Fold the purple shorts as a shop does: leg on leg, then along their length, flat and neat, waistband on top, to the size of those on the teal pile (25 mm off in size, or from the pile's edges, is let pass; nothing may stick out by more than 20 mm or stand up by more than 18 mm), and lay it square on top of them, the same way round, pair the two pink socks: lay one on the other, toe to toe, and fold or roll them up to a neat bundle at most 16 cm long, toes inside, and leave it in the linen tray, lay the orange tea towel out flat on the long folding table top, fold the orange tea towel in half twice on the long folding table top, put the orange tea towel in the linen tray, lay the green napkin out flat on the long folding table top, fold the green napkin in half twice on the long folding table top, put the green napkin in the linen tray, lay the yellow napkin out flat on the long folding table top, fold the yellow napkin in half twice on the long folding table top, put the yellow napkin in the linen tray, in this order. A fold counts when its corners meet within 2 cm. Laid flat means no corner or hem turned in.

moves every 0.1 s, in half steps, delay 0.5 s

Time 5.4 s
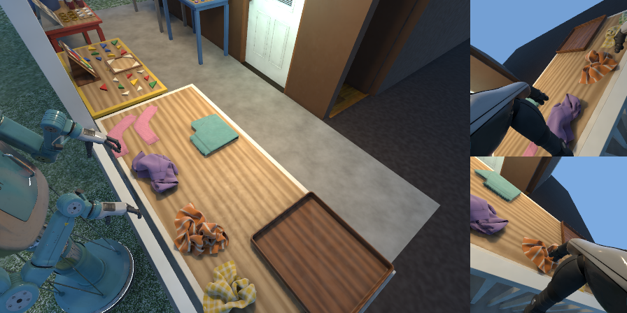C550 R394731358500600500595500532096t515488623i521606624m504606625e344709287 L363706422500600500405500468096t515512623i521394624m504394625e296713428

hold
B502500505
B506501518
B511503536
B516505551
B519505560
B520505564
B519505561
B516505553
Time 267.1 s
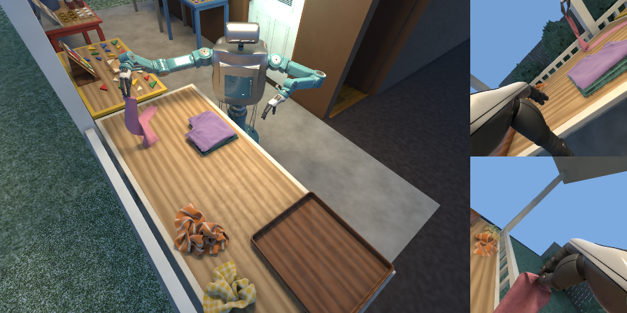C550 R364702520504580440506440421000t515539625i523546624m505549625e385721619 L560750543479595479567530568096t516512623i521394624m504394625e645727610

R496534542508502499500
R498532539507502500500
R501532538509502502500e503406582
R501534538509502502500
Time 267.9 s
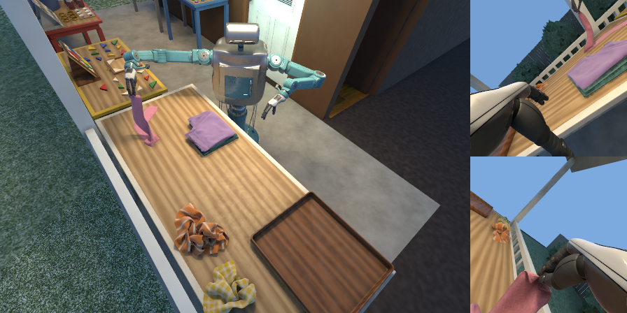C550 R362715540502587450504450413000t515539625i523546624m505549625e380708648 L560750543479595478567530568096t516512623i521394624m504394625e645728610

R498542536508504499500
R496542535510504500500
R498544533509504502500
R499544532509502502500
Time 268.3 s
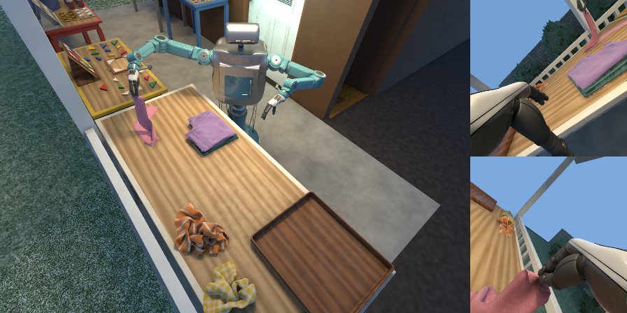C550 R362723548501589455502455411000t515539625i523546624m505549625e382699658 L560750543479595479567530568096t516512623i521394624m504394625e645728610

R499544532510502500500
R499536524508502499500
R501526518506502499500
R500514510
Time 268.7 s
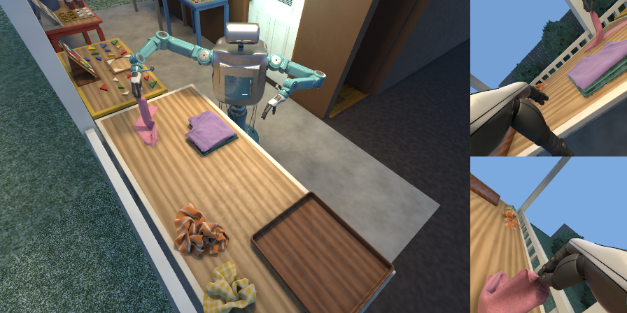C550 R362732556499592461500461408000t515539625i523546624m505549625e384696664 L560750543479595479567530568096t516512623i521394624m504394625e645728610

hold
hold
hold
hold
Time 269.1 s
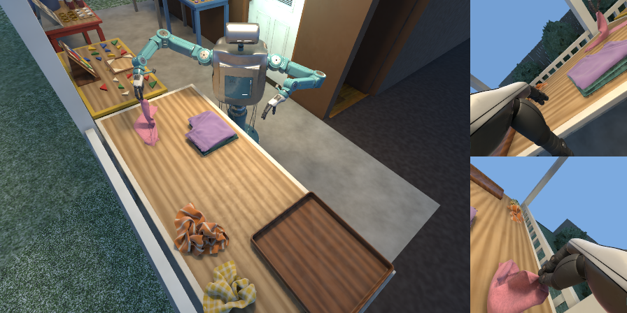C550 R361740561499594466498466406000t515539625i523546624m505549625e385695667 L560750543479595478567530568096t516512623i521394624m504394625e645728610

hold
hold
hold
hold
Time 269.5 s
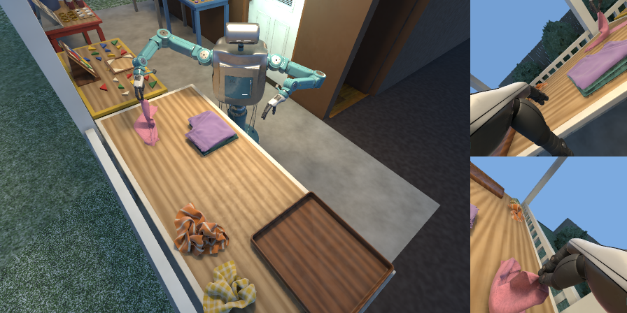C550 R361740562499594466498466406000t515539625i524546624m505549625e385695667 L560750543479595478567530568096t516512623i521394624m504394625e645728610

Re496512505
Re495524506
Re495528506
R503504502502504501500e498522509
R513508510503508500500
R523518520506512499500
R533528530508518499500
R539534532511522498500
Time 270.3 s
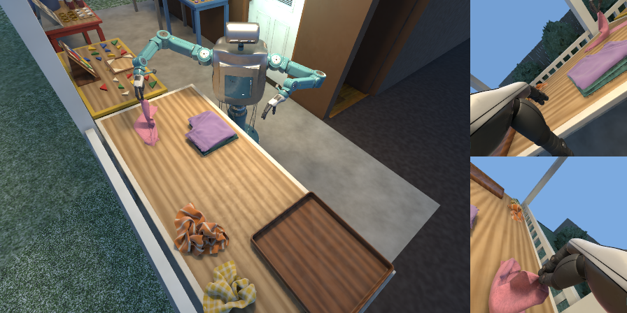C550 R361740562499594466498466406000t515539625i523546624m505549625e384699668 L560750543479595479567530568096t516512623i521394624m504394625e645727610

R540534533511522498500e531416498
R540534530510520497500e529430492
R542534531511520496500e516470505
R542536534511522496500
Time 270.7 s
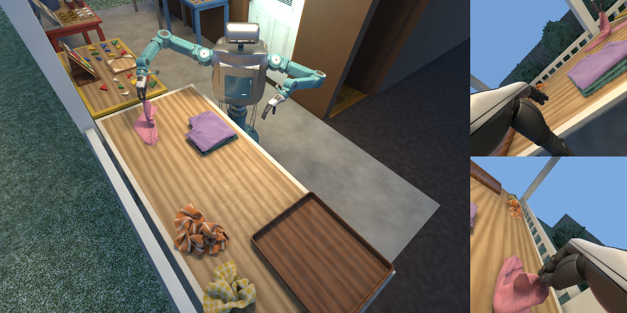C550 R365744565497595470489469405000t515539625i523546624m505549625e387694671 L560750543479595478567530568096t516512623i521394624m504394625e645727610

R538534536510524497500
R538534536511526496500
R538532536509526494500
R539532537510524493500
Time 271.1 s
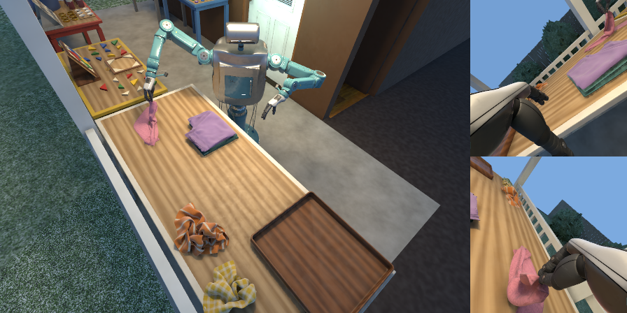C550 R374751573494597478475478406000t515539625i523546624m505549625e392681671 L561750543479595479567530568096t516512623i521394624m504394625e645727610

R538532539512524494500
R537534538512524494500
R531528528508518496500
R523520520507512498500
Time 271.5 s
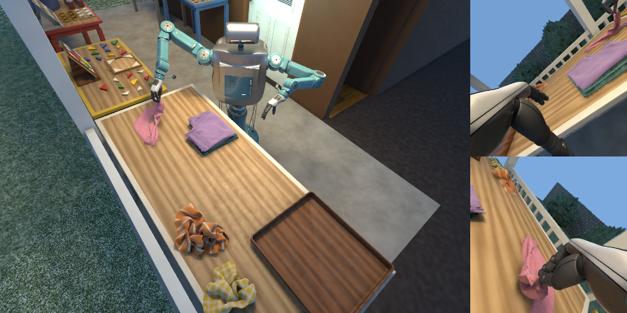C550 R382758581494599486458485411000t515540625i523546624m505549625e392687677 L560750543479595479567530568096t516512623i521394624m504394625e645727610

R513510510
R505504504
hold
hold
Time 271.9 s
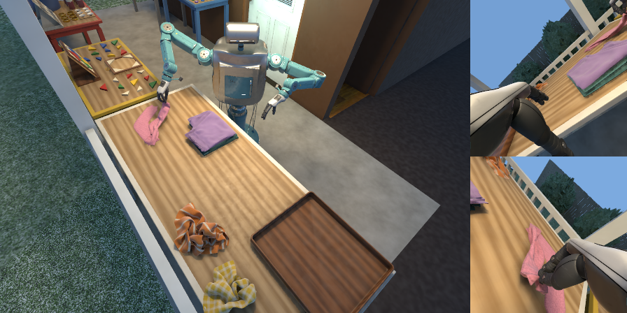C550 R390765588496600494444493418000t515540625i523546624m505549625e391689677 L560750543479595479567530568096t516512623i521394624m504394625e645727610

R500500500500502500500
hold
hold
hold
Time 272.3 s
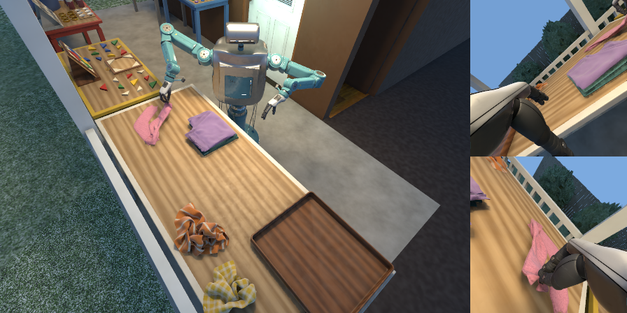C550 R391766590496600496442494419000t515540625i523546624m505549625e391690677 L560750543479595478567530568096t516512623i521394624m504394625e645727610

hold
R500500497
B500500499
R502500497500498500500 B500500497
R505500494 B500500496
R504500491500498500500 B500500496
R504500491500498500500 B500501495
R506500489500496500500 B500501494
